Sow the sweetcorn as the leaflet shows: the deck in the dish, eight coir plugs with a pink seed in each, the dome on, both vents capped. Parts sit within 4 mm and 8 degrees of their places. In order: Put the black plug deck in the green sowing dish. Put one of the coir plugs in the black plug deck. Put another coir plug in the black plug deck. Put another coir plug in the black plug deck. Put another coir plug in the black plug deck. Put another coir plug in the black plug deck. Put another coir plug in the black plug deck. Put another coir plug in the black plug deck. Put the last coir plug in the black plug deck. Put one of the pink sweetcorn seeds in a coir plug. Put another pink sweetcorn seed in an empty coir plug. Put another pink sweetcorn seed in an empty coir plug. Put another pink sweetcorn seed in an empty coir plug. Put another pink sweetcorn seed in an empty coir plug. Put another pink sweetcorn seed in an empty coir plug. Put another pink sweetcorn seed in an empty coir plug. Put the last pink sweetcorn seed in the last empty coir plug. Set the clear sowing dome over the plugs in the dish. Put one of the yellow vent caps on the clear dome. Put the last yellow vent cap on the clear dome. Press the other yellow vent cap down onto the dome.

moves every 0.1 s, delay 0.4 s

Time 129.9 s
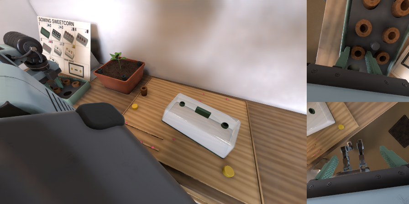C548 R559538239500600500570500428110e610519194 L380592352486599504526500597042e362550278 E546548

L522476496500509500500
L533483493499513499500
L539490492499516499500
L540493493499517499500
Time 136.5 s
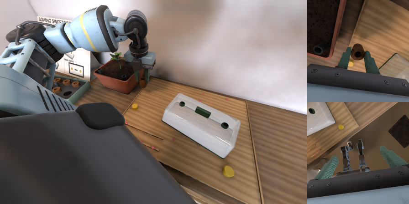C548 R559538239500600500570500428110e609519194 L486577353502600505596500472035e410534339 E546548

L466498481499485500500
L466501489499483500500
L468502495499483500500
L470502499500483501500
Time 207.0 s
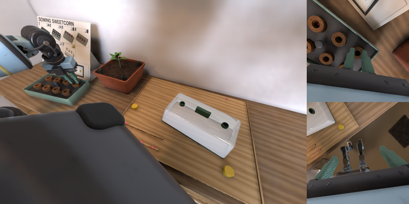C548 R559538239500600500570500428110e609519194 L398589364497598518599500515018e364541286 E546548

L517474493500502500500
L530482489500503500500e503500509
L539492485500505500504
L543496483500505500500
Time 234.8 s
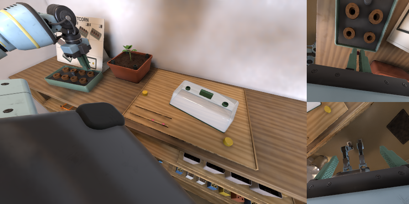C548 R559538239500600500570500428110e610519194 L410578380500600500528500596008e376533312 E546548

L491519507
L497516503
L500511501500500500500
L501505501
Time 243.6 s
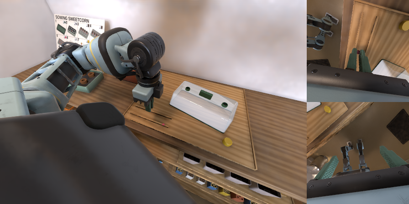C548 R559539240500600500570500428110e610520194 L494583317500600500542500591008e426549345 E546548

L461497532500498500500
L461497531500497500500
L461498529
L461498527500498501500e472492476
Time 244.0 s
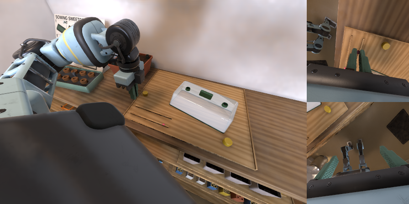C548 R559539240500600500570500428110e610520194 L478580330500600500538500592008e406545337 E546548

L459498525500498501500
L457497524501498500500
L456498523501498500500
L456500521500498500500e482494476
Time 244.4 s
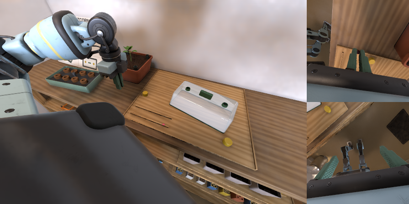C548 R559539240500600500570500428110e610520194 L461579343500600499535500593008e389539326 E546548

L456500520500498500500
L455501520
L454502520500498501500
L454501519e491498485
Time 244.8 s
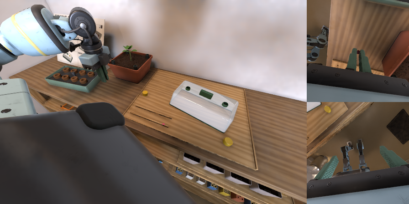C548 R559538240500600500570500428110e610519194 L442577353500600500533500595008e378534314 E546548

L454501519501498500500
L454500520501498500500
L453501519
L456502518500499501500e499501497
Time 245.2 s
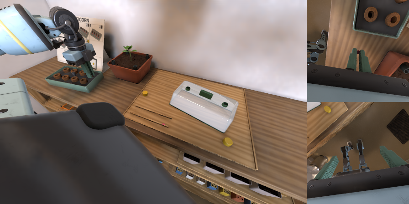C548 R559539240500600500570500428110e610520194 L420578363500600499530501595008e372532304 E546548

L462507515500498501500
L471513512
L482518507
L492519504
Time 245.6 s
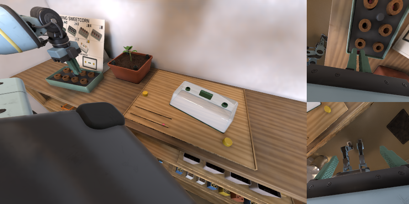C548 R559539240500600500570500428110e610520194 L402579370501600500528500596008e370531301 E546548

L497515502
L500510501
L501505500
hold
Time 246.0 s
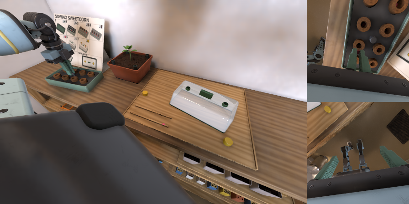C548 R559538239500600500570500428110e610519194 L391584374500600500527500596008e370531300 E546548

L500500500
hold
hold
L500501500
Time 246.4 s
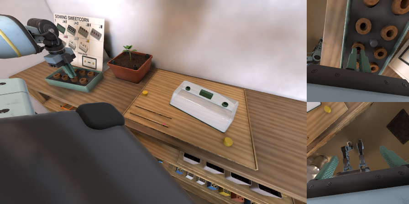C548 R559538240500600500570500428110e610519194 L391588375500600500527500596008e370532301 E546548

L500503500
L499504500
L499503500
L500503500
L500503500
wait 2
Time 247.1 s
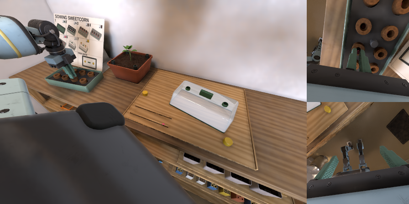C548 R559538240500600500570500428110e610519194 L391589375500600500527500596008e370532301 E546548

hold
L501500500500500500510
hold
hold
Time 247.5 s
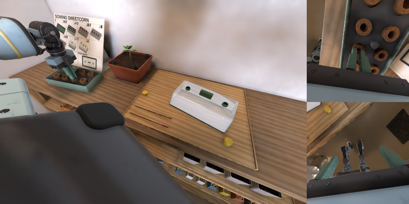C548 R559538240500600500570500428110e610519194 L391590375500600500527500596008e370532301 E546548

hold
hold
hold
hold
hold
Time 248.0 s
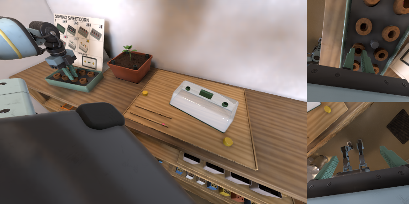C548 R559538240500600500570500428110e610519194 L391590375500600500527500596018e370532301 E546548

L499497500e499504500
L499493500
L500486500
L503480499
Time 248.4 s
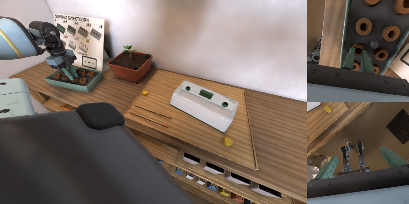C548 R559538240500600500570500428110e610519194 L391590375500600500527500596018e370532301 E546548

L512479494
L521483489500500500504
L532489484500501500500
L540495480500501500497e499501499
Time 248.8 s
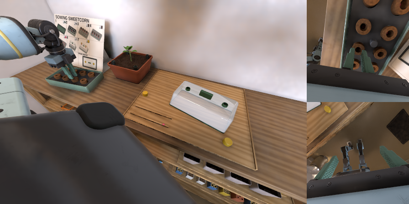C548 R559539240500600500570500428110e610520194 L391587375500600500527500596018e370533301 E546548

L544498479500501500500
L544500480
L544500479499501499500
L544500478499502499500e505505510
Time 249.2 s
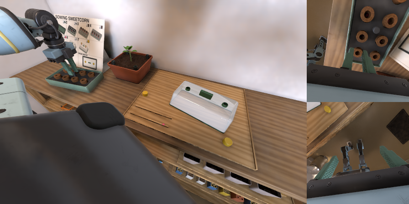C548 R559539240500600500570500428110e610520194 L400580371500600500527500596022e370531300 E546548

L544500477
L544499478500501500500
L544498478500501500504
L543499478
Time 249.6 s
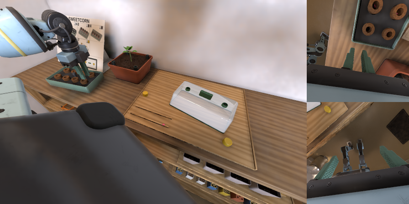C548 R559539240500600500570500428110e610520194 L419580362500600500528500596019e371532302 E546548

L542500478500501499500
L542501477499502499500
L542502476
L541503476500501500500
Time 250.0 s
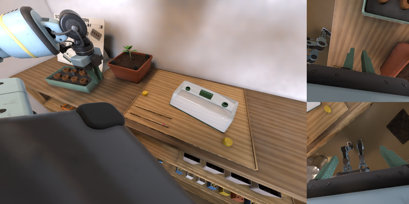C548 R559538240500600500570500428110e610519194 L438579352499600500530500595021e375533309 E546548

L541502475500501500500
L541502474500501500503
L542502473e541513531
L542502473500501500497
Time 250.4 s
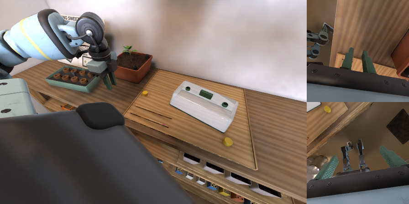C548 R559538240500600500570500428110e610520194 L456579342500600500532500595023e383536320 E546548

L541502474
L541504474499501499500e550510522
L541504475
L542503475500501500500
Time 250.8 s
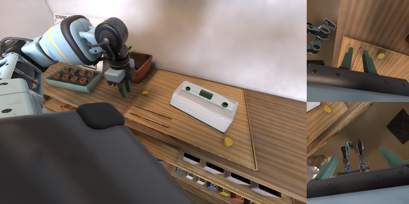C548 R559539240500600500570500428110e610520194 L474580330500600500533500594026e399543334 E546548

L541504474500502500500e554499510
L537508476
L528517482500501499503
L518526488
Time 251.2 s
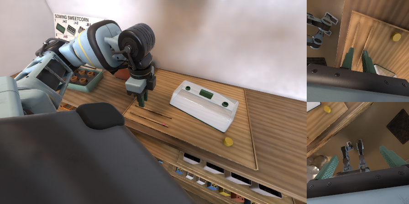C548 R559538239500600500570500428110e610519194 L492580319500600500534500594023e421546343 E546548

L508527494500500500497e507511499
L502525498
L500521500500500499497
L500516501
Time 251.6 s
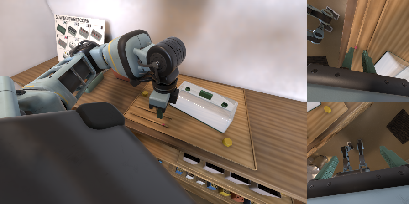C548 R559539240500600500570500428110e610520194 L507586310500600500536500593025e442549347 E546548

L500512501
L500508501
L500504500
L500501500
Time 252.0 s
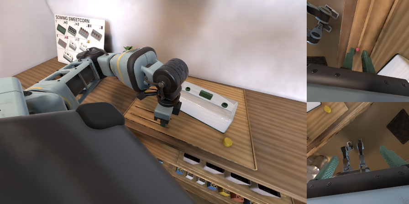C548 R559539240500600500570500428110e610520194 L510597308500600500536500593021e444554346 E546548

hold
hold
L500499499
L499499498500500500497
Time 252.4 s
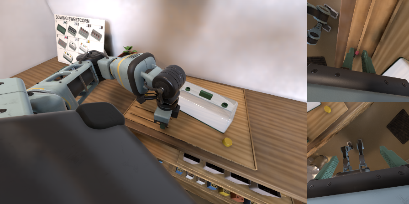C548 R559539240500600500570500428110e610520194 L510601308500600500536500593021e443556346 E546548

hold
L500500500500500500497
hold
L500500500500500500497
hold
L500500500500500500497
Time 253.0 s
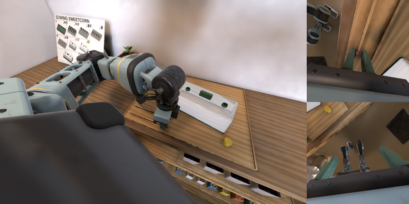C548 R559539240500600500570500428110e610520194 L509600308500600500536500593018e443556346 E546548

hold
L500500500500500500497
hold
hold
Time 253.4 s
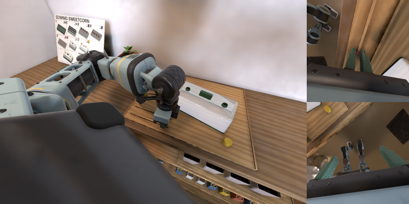C548 R559539240500600500570500428110e610520194 L509600308500600500536500593012e443556346 E546548

hold
L500497500
L500492500
L501485499
L500480499
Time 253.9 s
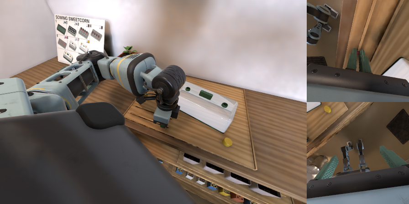C548 R559539240500600500570500428110e610520194 L509600308500600500536500593008e443556346 E546548

L498474502
L493469506
L483472513
L473478521500499501500
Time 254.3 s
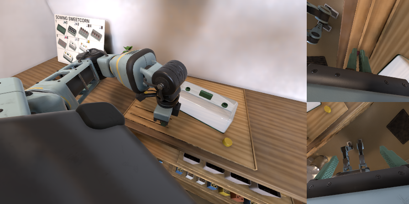C548 R559539240500600500570500428110e610520194 L510595308500600500536500593008e444554346 E546548

L466488527
L462495531499498500500
L462498531
L462498530500499500500
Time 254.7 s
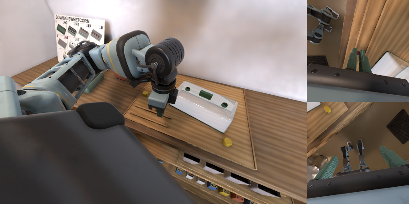C548 R559539240500600500570500428110e610520194 L504584312500600500536500593008e440549346 E546548

L462497529501499501500
L462495529501498501500
L462494530500498500500
L461495529
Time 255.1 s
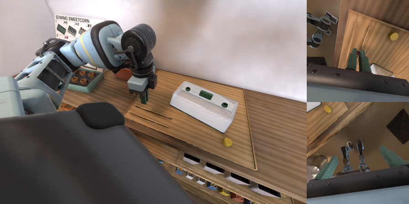C548 R559539240500600500570500428110e610520194 L489581325501600499534500594008e418546342 E546548

L459496528500499500500
L459497526500498500500e469494474
L458499524
L457500522501499501500
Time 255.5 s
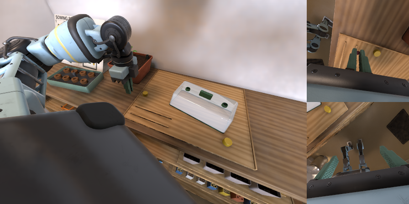C548 R559539240500600500570500428110e610520194 L472579337500600500532500595008e399542333 E546548

L457499522501499501500e477495475
L457500522500499500500
L457501522500499500500
L456502520500499501500
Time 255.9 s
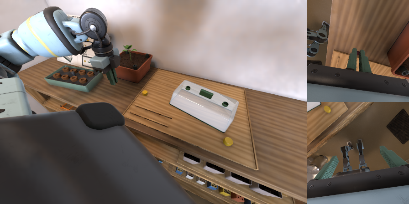C548 R559538239500600500570500428110e610519194 L451577349500600500530500595008e382536318 E546548

L456501520
L456501520500499500500e491499485
L457501519500498500500
L458501518
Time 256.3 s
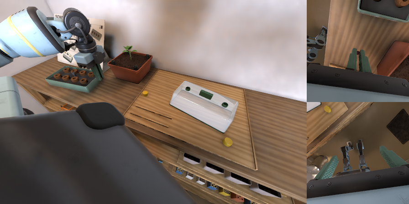C548 R559539240500600500570500428110e610520194 L435578358500600500529500596008e376536311 E546548

L463507516
L471514513e497502495
L482518509
L492519505
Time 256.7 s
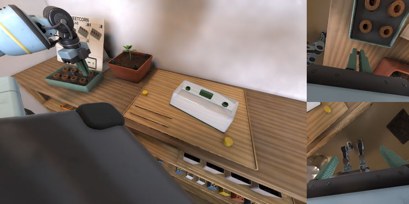C548 R559538239500600500570500428110e610519194 L416578366500600499527501596008e372534304 E546548

L498516502
L499510500501499500500
L500505500
hold
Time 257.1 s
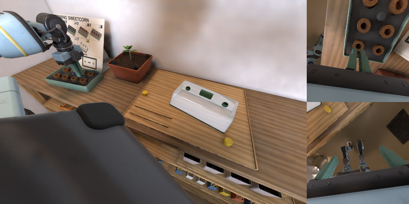C548 R559538240500600500570500428110e610519194 L405584371500600499527501596008e371534302 E546548

hold
hold
hold
hold
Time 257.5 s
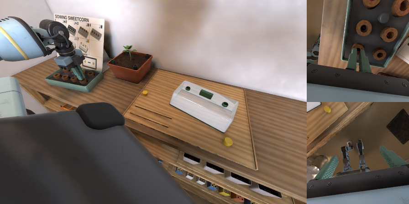C548 R559538240500600500570500428110e610519194 L405588371500600500526500597008e370534302 E546548

L500501500
L499503500
L499503500
L500503500
L500503500
L500503500
hold
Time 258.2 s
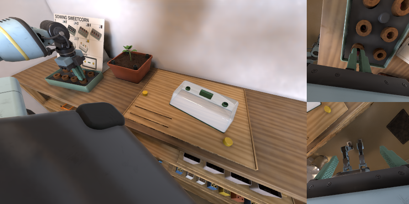C548 R559538240500600500570500428110e610519194 L404589371500600500526500596008e370534302 E546548

hold
hold
L500500500500500500510
hold
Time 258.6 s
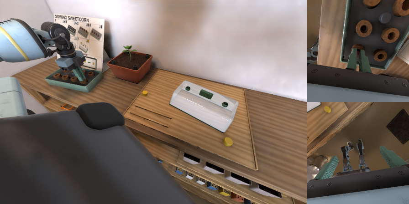C548 R559538240500600500570500428110e610519194 L404590371500600500526500597008e370534302 E546548

hold
hold
hold
hold
L500496500
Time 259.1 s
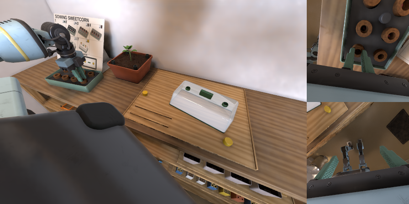C548 R559538240500600500570500428110e610519194 L404590371500600500526500597018e370534302 E546548

L501491500
L501485499
L502480499500500500504
L509476497500501500500e502502504
L518474494500502500500
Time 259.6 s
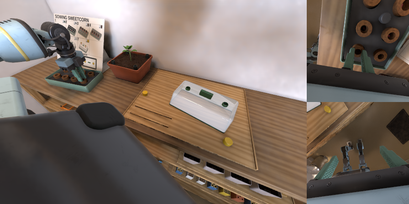C548 R559538240500600500570500428110e610519194 L404589371500600500526500596018e370534302 E546548

L531480490500503500500
L540487487499503501500
L545493484499503501500
L546495483500504500504
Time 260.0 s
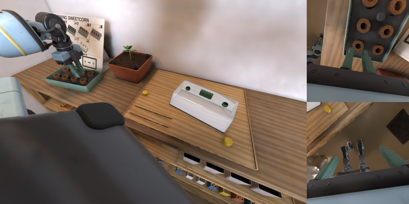C548 R559538240500600500570500428110e610519194 L406581370500600500527500596022e371534302 E546548

L546495484500504499500
L546494485500504499500
L547494484500504500500
L547494484499503500504
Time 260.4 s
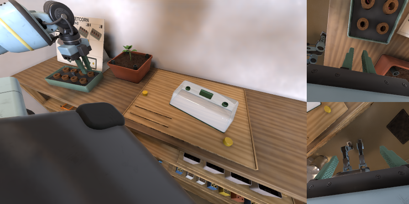C548 R559538239500600500570500428110e610519194 L422574365499600500531500595022e373534307 E546548

L546495485499503500500
L545496487500504500500
L546497487500504499500
L547498486500504499500e535506528
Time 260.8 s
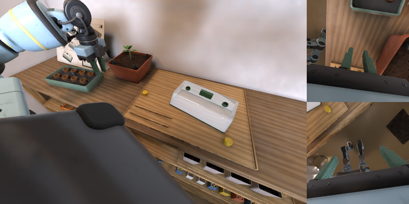C548 R559538239500600500570500428110e610519194 L442572358500600500537500593026e380536316 E546548

L547498487500504500500
L547498488500503500505e540503524
L547498489500503500500
L548497489500503500497
